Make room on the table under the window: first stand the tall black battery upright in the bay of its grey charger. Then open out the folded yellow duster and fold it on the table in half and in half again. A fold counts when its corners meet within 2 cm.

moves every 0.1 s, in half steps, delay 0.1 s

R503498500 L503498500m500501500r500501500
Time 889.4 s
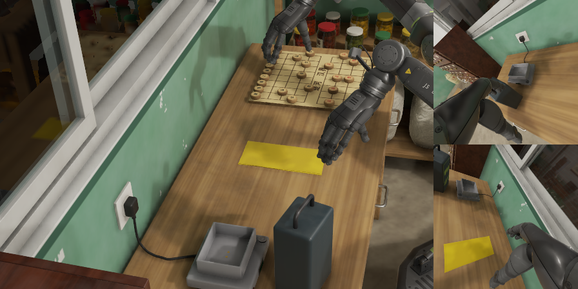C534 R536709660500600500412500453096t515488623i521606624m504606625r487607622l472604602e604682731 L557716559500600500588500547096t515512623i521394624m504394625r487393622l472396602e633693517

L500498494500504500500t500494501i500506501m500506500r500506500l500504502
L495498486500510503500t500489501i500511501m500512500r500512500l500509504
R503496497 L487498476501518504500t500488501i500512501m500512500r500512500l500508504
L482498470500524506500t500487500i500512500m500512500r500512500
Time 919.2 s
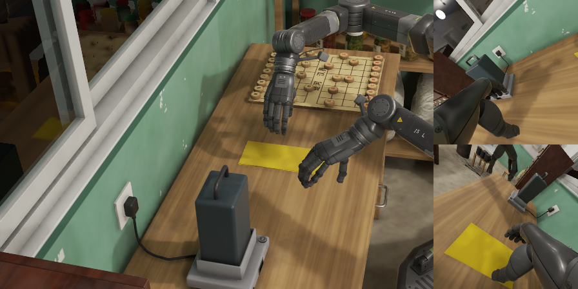C534 R532759649499600498470498405073t515502624i521590626m504591625r488592622l472596607e591715729 L547747572480598496596521517079t515500624i521406626m504406625r488406622l473407608e632712516

R502536496t500506500i500498500m500499500r500494500
R502536496t501518499i500492500m500496500r500495500l500492501
R502536496t500503500i500497500m500497500
R502536496t500509499i500494499r500498500
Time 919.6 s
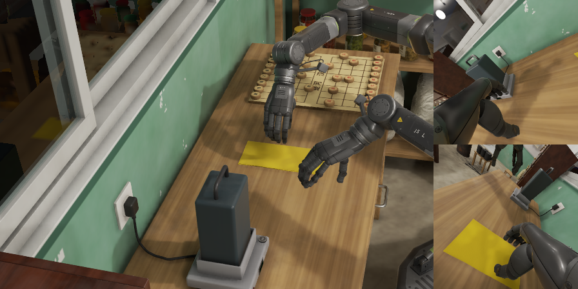C534 R532767648499600498470498405050t515517624i521581626m504584625r488582622l473584609e591717728 L547747572480598496596521517079t515500624i521406626m504406625r488406622l473407608e632712516

R500532497t499494500i500501500l500499500
R502528499m500499500
R502522499
R503518497
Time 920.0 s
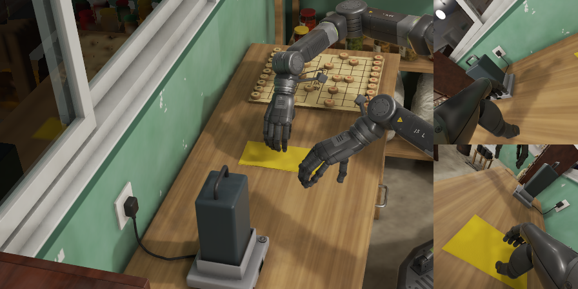C534 R531774648499600498470498405051t515514624i521580626m504581625r488581622l473583609e590718728 L547747572480598496596521517079t515500624i521406626m504406625r488406622l473407608e632712516

R503516497
R503514500
R503514500
R502514499
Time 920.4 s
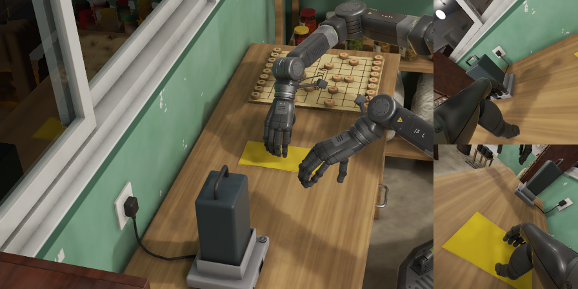C534 R532778648499600498470498405052t515513624i521580626m504581625r488581622l473583609e590719728 L547747572480598496596521517079t515500624i521406626m504406625r488406622l473407608e632712516

R502514499
R503512500
R503506500
hold
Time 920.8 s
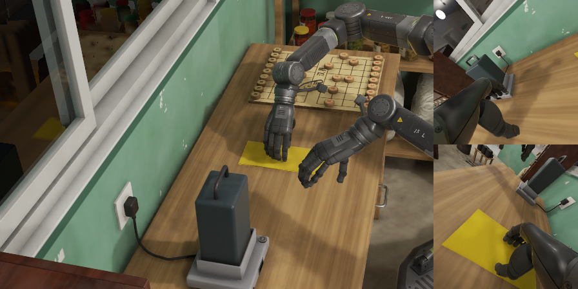C534 R531781648499600498470498405052t514513624i521580626m504580625r488581622l473583609e590720727 L547747572480598496596521517079t515500624i521406626m504406625r488406622l473407608e632712516

Rt501500500
hold
hold
R504502489500506500500
R506502473500516500500t501500501
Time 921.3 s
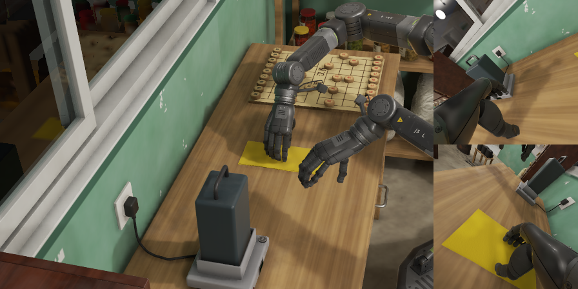C534 R531781647499600498468498405052t515513624i521580626m504580625r488581622l473583609e590720727 L547747572480598496596521517079t515500624i521406626m504406625r488406622l473407608e632712516

R508502458502524499500
R509502447502530499500t501502501e481506482
R510502438500536500500e477508477
R511502437498538501500t502503500i500501499e475514471
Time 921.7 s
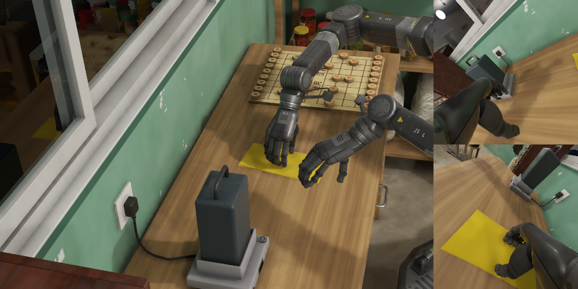C534 R532780638499600499449499414052t514512625i521579626m504580625r488581622l473583609e586721724 L547748572480598496596521517079t515500624i521406626m504406625r488406622l473407608e632712516

R511504434498540501500i500502499e471522464
R511504434500540500500m500501500e467526457
R511504434499540498500i500501500m500502500e465528451
R510502435498538501500t503503500i500499501
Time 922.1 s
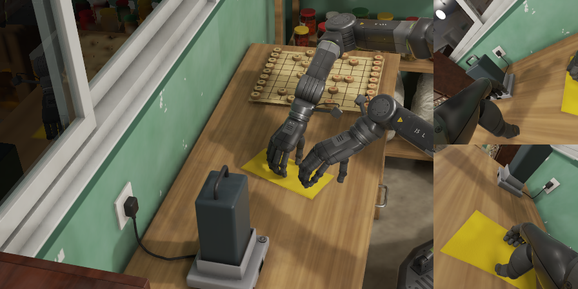C534 R534781625499600499428499431053t514513625i521581625m504579625r488581622l473583609e580726715 L547747572480598496596521517079t515500624i521406626m504406625r488406622l473407608e632712516

R510502438498536501500i500499501
R509502444498532501500
R510502457498526501500t504502499m500501501
R506502471498520501500
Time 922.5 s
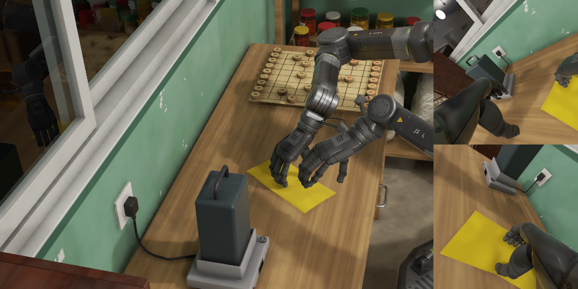C534 R535781614498600499414498449051t515514624i521580626m504581625r488581622l473583609e574731705 L547747572480598496596521517079t515500624i521406626m504406625r488406622l473407608e632712516

R505502485
hold
Rt501499501
Rt500499501
hold
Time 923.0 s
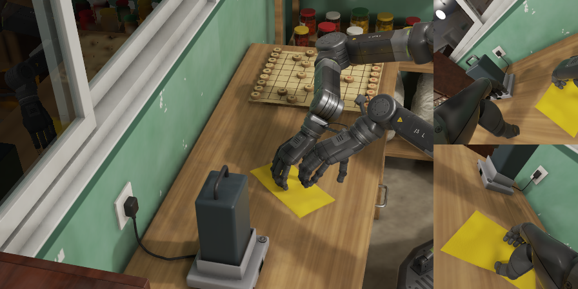C534 R535781612498600498412497453050t517515624i521580626m504580625r488581622l473583609e573732702 L547747572480598496596521517079t515500624i521406626m504406625r488406622l473407608e632712516

Rt500498500
R503494500t500492500i500505500m500506500r500505500l500505500 L501506507502498499500
R503478500t499485500i500510500m500514500r500510500l501506500 L497520524503496495500
R494466508500498500500t499484500i500513500m500518499r500513500l501508498 L493536541502492490500
R481464524501492502500t499491500m500509500r500509500l500506498 L491548556502488487500
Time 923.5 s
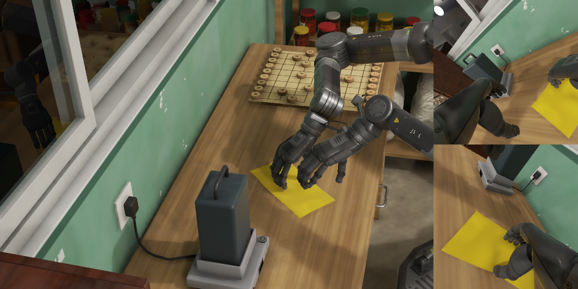C534 R535777612498600499412498452074t516503625i521590626m504593626r488590622l473590609e573731703 L546752576484599497596517520079t515500624i521406626m504406625r488406622l473407608e629714521

R472472541500488500500m500501500l499505498 L489556563504486486500
R464478550500484500500m500497500 L489558563505486485500e464522571
R461482556500482500500 L491556550505488488500
R461484553500482500500 L493552535503490492500
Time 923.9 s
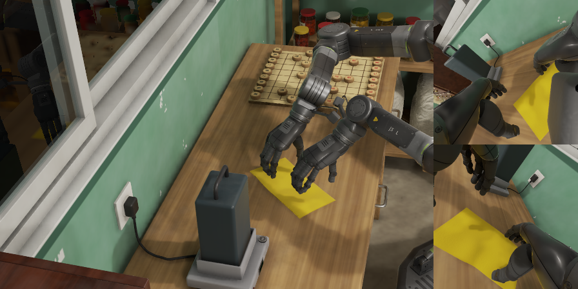C534 R527773622498600499418498443080t515499624i521594626m504594625r488594622l473592608e577726711 L544764589494600499595506530079t515500624i521406626m504406625r488406622l473407608e621719535

R467494545500484500500 L496548522503494495500
R475506532500488500500 L495540515502496496500
R486510520 L498528510500496497500
R497504508500498500500 L500512506
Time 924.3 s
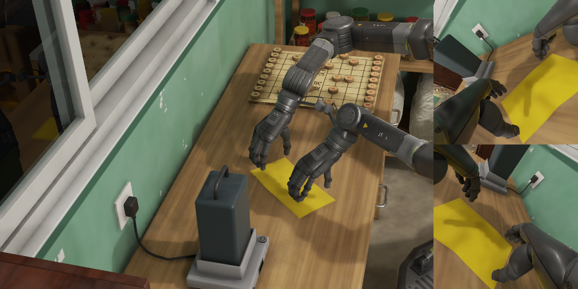C534 R521774630499600499423498436080t515499624i521594626m504594625r488594622l473592608e579724715 L543773593498600500594502534079t515500624i521406626m504406625r488406622l473407608e620724541

hold
L503498500
hold
hold
hold
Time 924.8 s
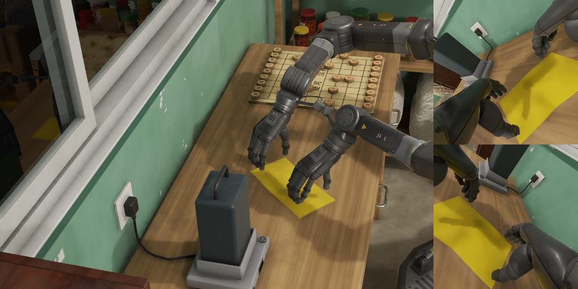C534 R521774630499600499423498436080t515499624i521594626m504594625r488594622l473592608e579724715 L543773593498600499594502534079t515500624i521406626m504406625r488406622l473407608e620724541

hold
hold
L502496499
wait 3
R503508500 L503510500
R503518500 L503520500
R503522500 L503524500
R502518499 L502518499
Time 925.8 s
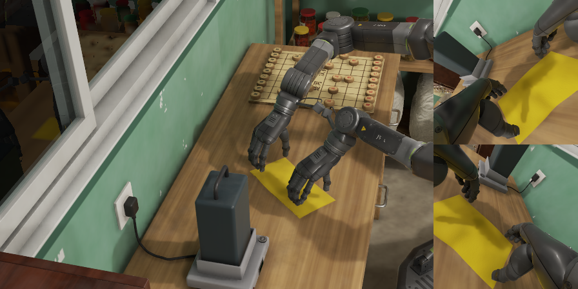C534 R521776630499600499423498436080t515499624i521594626m504594625r488594622l473592608e579725715 L543776593498600499594502534079t515500624i521406626m504406625r488406622l473407608e620726541

R502514499 L502514499
R502510499 L502510499
R504508499 L503510500e500500503
R504508499 L503508500
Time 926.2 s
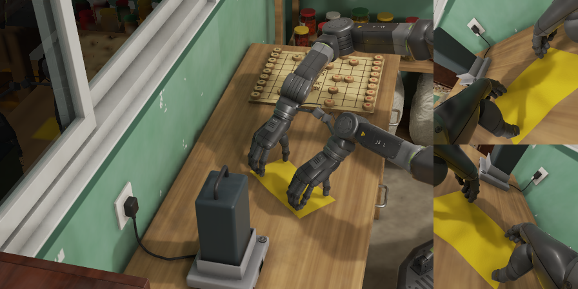C534 R521780630499600499423498436080t515499624i521594626m504594625r488594622l473592608e580726715 L543780593498600500594502534079t515500624i521406626m504406625r488406622l473407608e620727542

L502504499
hold
Rt500501500
hold
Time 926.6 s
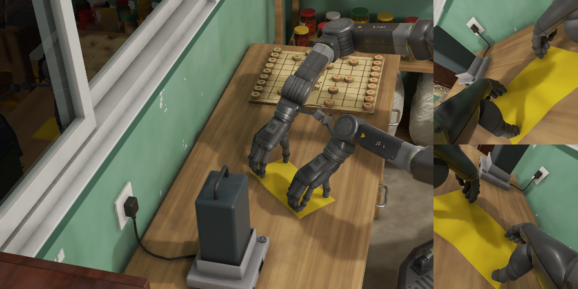C534 R522780630499600499423498436080t515499624i521594626m504594625r488594622l473592608e580726715 L542781593498600500594502534080t515500624i521406626m504406625r488406622l473407608e620727542

hold
R504500502t500505500i500496500m500495500r500496500l500494501 L506500500t500494500i500504500m500505500r500505500l499506501
R505500503l500494501 L508502501
R507500505t500505500i500496500m500495500r500496500l500495501 L511502501i500504500m500505500r500505500l500505501
R508500506t500506500i500496500m500495500r500496500l499500499 L511502501t500494500i500504500m500505500r500505500l500500499
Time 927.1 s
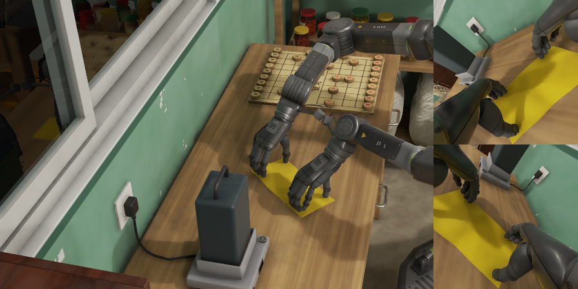C534 R522781630499600498423498436074t515502624i521590626m504591625r488591622l473584611e580726715 L543781594498600500594502534073t515497624i521409626m504409625r488410622l473415610e620727542

R508502506t500506500i500496500m500495500r500496500l499503498 L511502501t500494500i500504500m500505500r500505500
R508502506t500506500i500496500m500495500r500495500l499504498 L510502502t500495500i500504500m500505500r500505500l499497498
R508502506t500506500i500496500m500495500r500495500l499504498 L508502501t500495500i500505500m500505500r500505500l499497498
R508502506t500506500i500496500m500495500r500495500l499503498 L508502501t500495500m500505500r500505500l499496498
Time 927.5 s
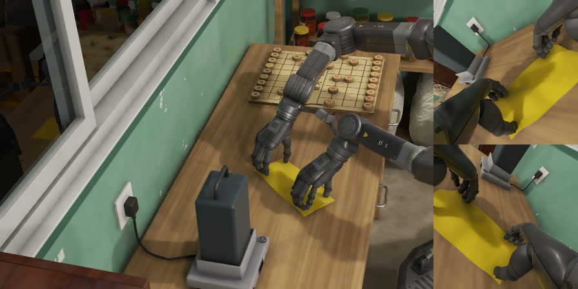C534 R523781631499600498423498436063t515508624i521585626m504586625r488585622l473583611e581726717 L545781594498600500594502534062t515491624i521414625m504414625r488417622l474418611e620727541

R507502508t500506500i500496500m500495500r500495500l499508498 L510502499t500495500i500505500m500505500r500505500l499492498
R508502506i500496500m500495500r500495500 L511502501t500495500i500505500m500505500r500505500
R508502506t500505500i500495500m500495500r500495500 L511502501t500495500i500505500m500505500r500505500
R507500505t500505500i500495500m500495500r500495500 L510502499t500496500i500505500m500505500r500505500
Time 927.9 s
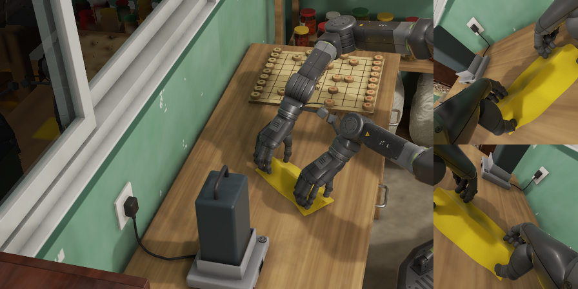C534 R525780632499600498423498436053t515513624i521581626m504582625r488579622l472590609e582725718 L546781595498600500594502534053t515486624i521419626m504419625r488423622l473410609e620728541

R507500505i500495500m500495500r500495500 L510502499t500496500i500505500m500505500r500505500
R508500506t500504500i500495500m500495500r500495500 L510502499t500496500i500505500m499505500r500505500
R508496506t500504500i500494500m500495500r500495500 L508498501i500505500m499505500r500505500
R507494505t500504500i500494500m500495500r500494500 L508494501t500497500i500506500m500505500r500505500
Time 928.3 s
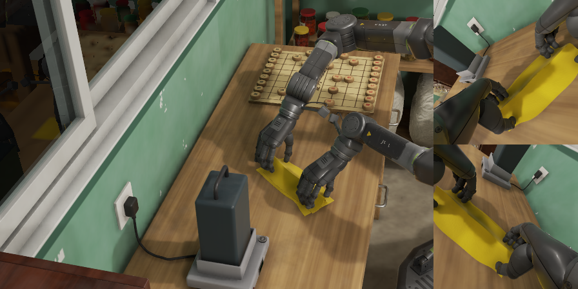C534 R526780633499600498423498436044t515517624i521575626m504576625r488573622l472590609e582725719 L547780595498600499594502534044t515482624i521423626m504423625r488429622l473410609e621728540

R507492505t500503500i500494500m500495500r500494500 L508492501t500497500i500506500m500505500r500505500
R505490503t500503500i500494500m500495500r500494500 L508490501t500497500i500506500m500505500r500505500
R505490503t500503500i500494500m500495500r500494500 L507490499t500497500i500506500m500505500r500505500
Rt500503500i500494500m500495500r500494500 L506494500t500497500i500506500m500505500r500505500
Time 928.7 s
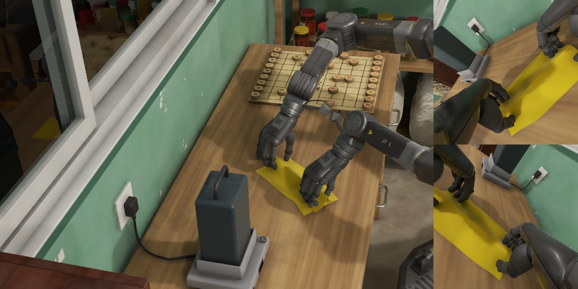C534 R526779634499600498423498436033t515521624i521568626m504570625r488565622l472590609e583724720 L549779595498600499594502534034t515479624i521430626m504430625r488435622l473410609e621727540

R504496502t500503500i500494500m500495500r500494500 L506496500t500497500i500506500m500505500r500505500
R504498502t500503500i500494500m500495500r500494500 L507498502t500497500i500506500m500505500r500505500
R505498503t500504500i500493499m500495500r500494500 Lt500497500i500506500m500505500r500505500
Ri500493499m500495500r500494500 Lt500497500i500506500m500505500r500505500
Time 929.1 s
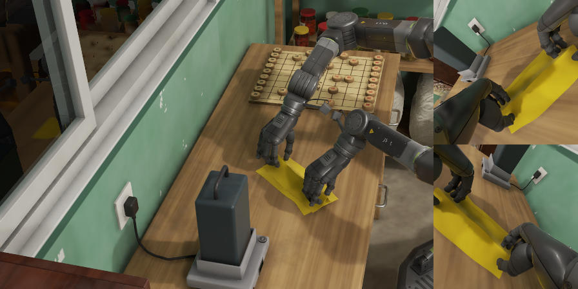C534 R527779635499600498423498436023t515524624i521560626m504564625r488558622l472590609e584724720 L549779596498600500594502534024t515475624i521438626m504436625r488441622l472410609e621727539

Rt500504500i500494500m500495500r500494500 L503498500t500496500i500506499m500505500r500505500
R504498499t500504500i500496500m500495500r500494500 Li500507499m500505500r500505500
Rt500504500i500495500m500495500r500494499 Lt500496500i500506500m500505500r500506500
Rt500504500i500494500m500495500r500494499 L504498499t500496500m500505500r500506500
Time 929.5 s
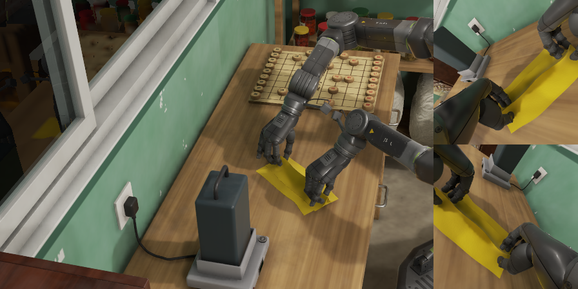C534 R527779635499600498423498436012t515529624i521554625m504558625r488551622l472590609e584724720 L549779596498600499594502534013t515472624i521445625m504442625r488448622l472410609e621727539

Rt500504500m500495500 Lt500496500i500505500m500505500r500505500
Rt500505500i500494499m500495500r500498500 Lt500495500i500506499m500505500
Rt500505500m500495500 Lt500495500i500507498m500505500
Rt500506500m500494500 Lt500494500m500505500
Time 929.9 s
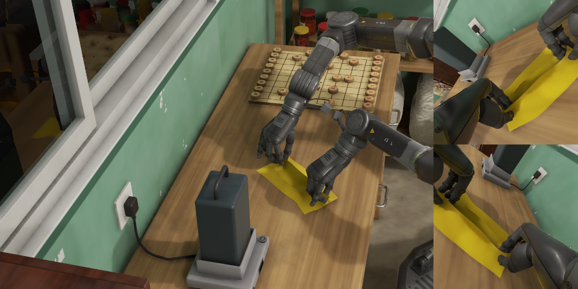C534 R527779635499600498423498436005t515531625i521549625m504552626r488547621l472590609e584724720 L550779596498600500594502534006t515470625i522449626m504448625r488452622l472410609e621727539

Rt500503499m500496499 Lt500493500m500505500
Rt501511497i499495498m500497498 Lt500493499
Rt502520493i499491496m500495497l500499500 Lt500493498i499503499m500502499
Rt503525491i498488495m500494497 Lt501484495i498508497m500504498
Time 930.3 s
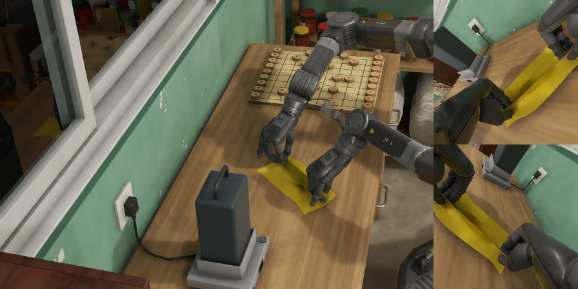C534 R527779635499600498423498436001t515532625i521547624m504550625r488547621l472590609e584724720 L550779596498600500594502534001t515466625i522449626m504452626r488453622l472410609e621727539

L502500499t502477491i498512495m501506496
Rl500498501 Lt503476491i498513495l500501500
Ri494491495 Lm501506497
hold
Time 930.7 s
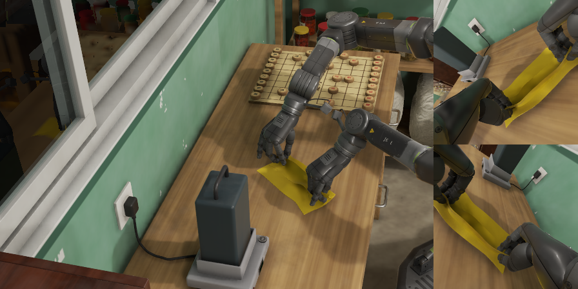C534 R527779635499600498423498436000t516533625i525547625m503550626r488547622l472588610e584724720 L550779596498600500594502534000t514464625i519450625m504453625r488453622l472411609e621727539

Ri495489495l500501500 Lt503477491l500501500
Ri498487494 Li501513495l500502501
hold
hold
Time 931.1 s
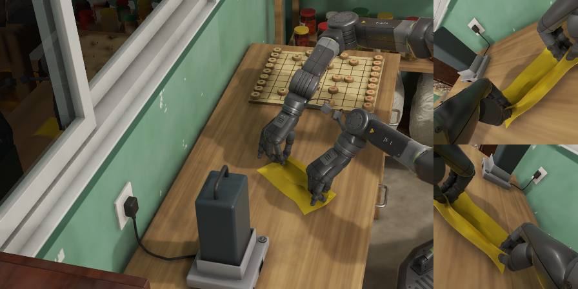C534 R527779635499600498423498436000t516534625i524548625m503550626r488547622l472588610e584724720 L550779596498600500594502534000t514464625i518450625m504453625r488453622l472412610e621727539

Ll500499500
R504490502 L506494498l500498499
R510474505 L513476502
R518454508 L519454507e496474495
R523440511e512472516 L523440511e495466497
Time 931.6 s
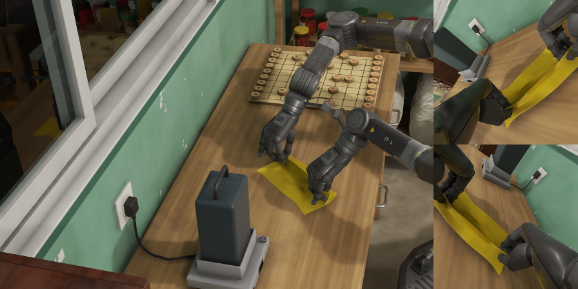C534 R528776635499600499423498436000t516534625i524548625m503550626r488547622l472588610e585722722 L551776596498600500594502534000t514464625i518450625m504453625r488453622l473414610e621725539

R526432514 L526434512e496466498
R529432515 L529434515e496470501
R533432516 L533436516e496462501
R540430521 L540434521e494438502
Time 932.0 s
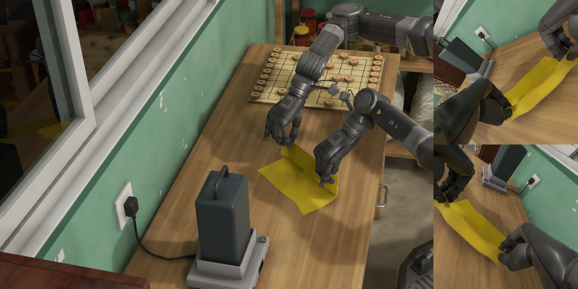C534 R534764638499600499423498436000t516534625i524548625m503550626r488547622l472588610e588717726 L556763599498600500594502534000t514464625i518450625m504453625r488453622l473414610e620718538

R545426524 L545428524e495416504
R549428526 L549430526e498420507
R549428526 L549430526e502422511
R546430526 L548432524e506416513
